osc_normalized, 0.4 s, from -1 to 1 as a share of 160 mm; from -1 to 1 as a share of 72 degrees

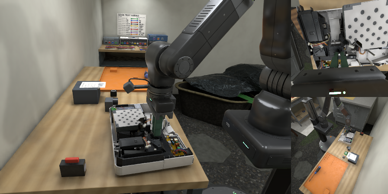R 493 77 66, 0 0 -100, 17 -99 0, 8. Camera 566 523 379, -7 -91 -41, -100 6 5

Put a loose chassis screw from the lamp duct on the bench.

[0.001, 0.004, 0.102, 0.000, 0.000, 0.000, 0.89]
